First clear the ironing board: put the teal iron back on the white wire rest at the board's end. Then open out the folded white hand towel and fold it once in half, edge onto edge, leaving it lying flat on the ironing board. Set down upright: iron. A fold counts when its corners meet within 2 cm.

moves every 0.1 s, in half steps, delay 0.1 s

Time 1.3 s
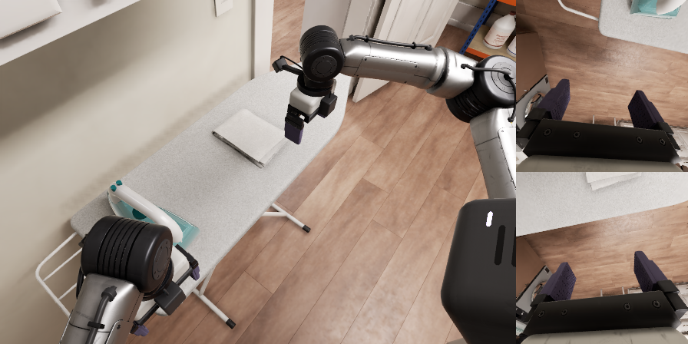C555 R527633371500600500563500578094e607601366 L464634278500600500563500578094e455600198

hold
B500495494
B500484480
B500469462
B501457446
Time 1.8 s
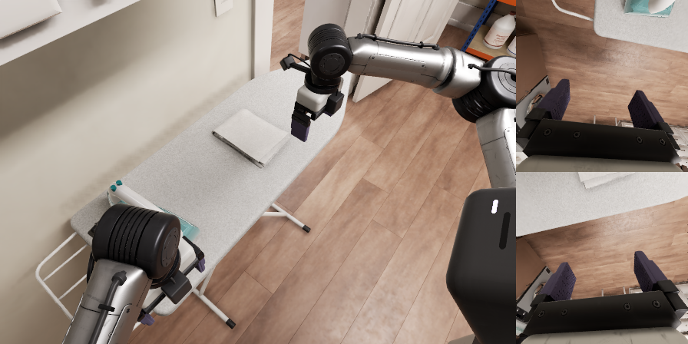C555 R531633373500600500565500576094e612601367 L466633281500600500565500576094e456600203

B503450438
B505450438
B506457446
B505470461
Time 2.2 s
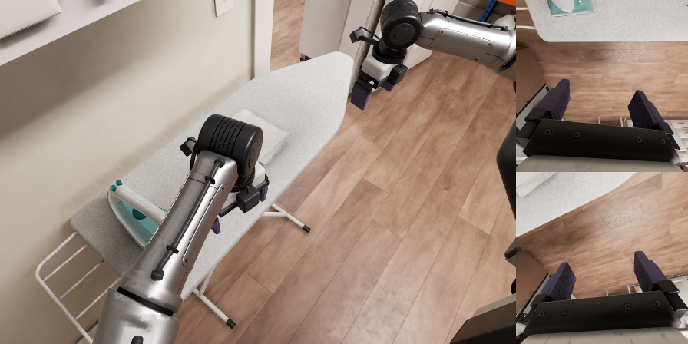C555 R569633397500600500577500564094e647601376 L490634317500600500576500564094e465600240

B503486481
hold
hold
hold
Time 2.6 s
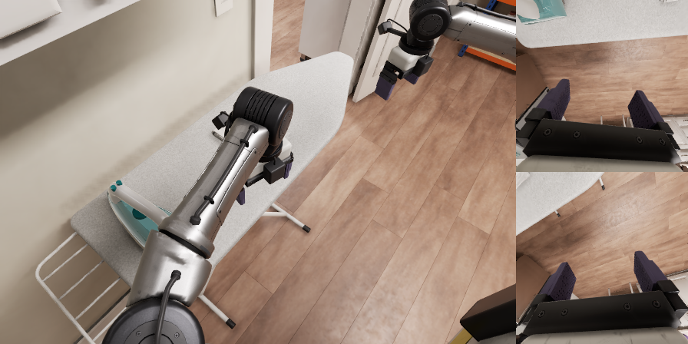C555 R585633404500600500581500559094e662601379 L500633331500600500581500559094e471600256

hold
hold
hold
hold
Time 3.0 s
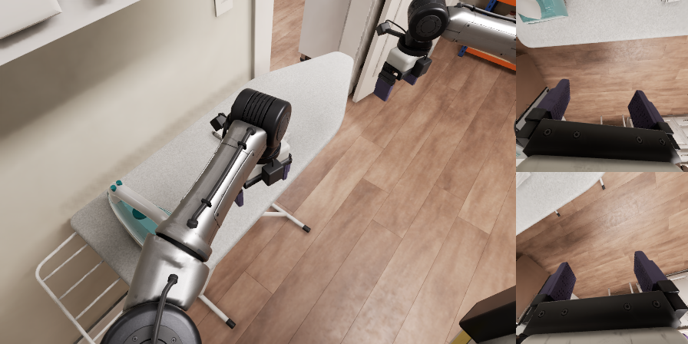C555 R585633404500600500581500559094e661601378 L500634331500600500581500559094e470600255

hold
hold
L458508504500494500481
L413514507500488500500
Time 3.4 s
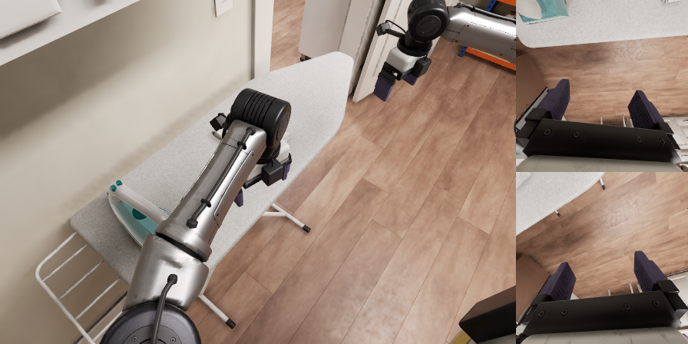C555 R585633404500600500581500559094e661601378 L500634331500600500581500559094e470600256

L390518509500484500500
L391518508500484500500
L394520509500484500500
L394520509501484502500e495512498
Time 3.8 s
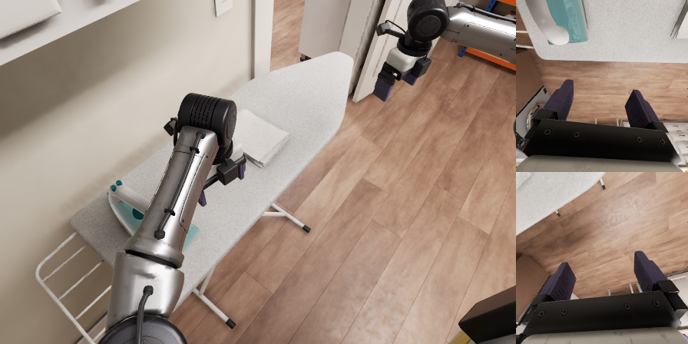C555 R585633404500600500581500559094e661601378 L478637333501600500574500568079e468605253

L391518508501484502500
L391516508501484502500
L391520508500484500500
L392518510501484502500
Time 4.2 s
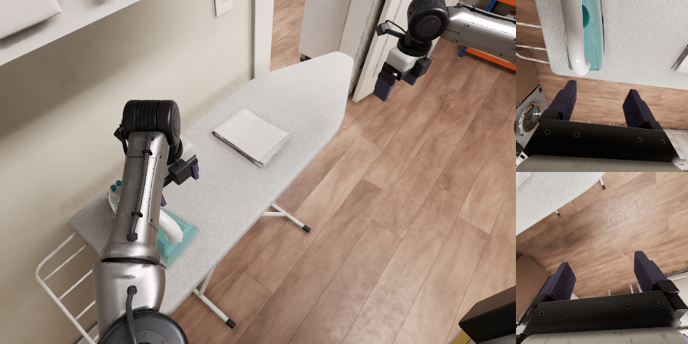C555 R585633404500600500581500559094e661601378 L455641334501600500565500576075e467608254

L392520510499484503500
L401516510499486503500
L437512507501492502500
L475504503
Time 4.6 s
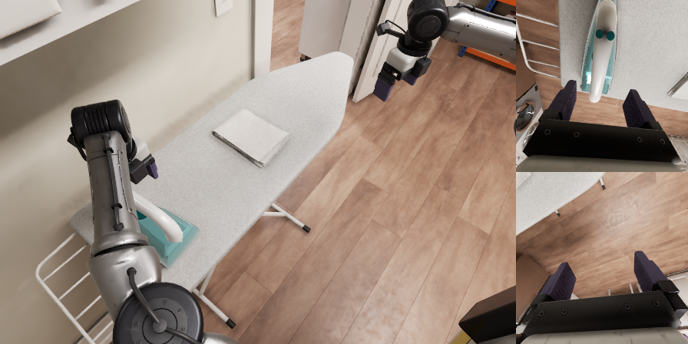C555 R585633404500600500581500559094e661601378 L435645336500600500557500582075e469612263

hold
hold
L501528502
L501556502e490518492
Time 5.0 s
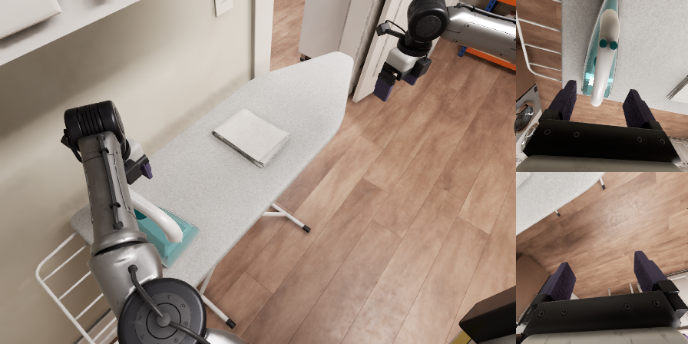C555 R585633404500600500581500559094e661601378 L433645336500600500557500582075e470613264

L499574498
L499570498
L500564500
L501548502
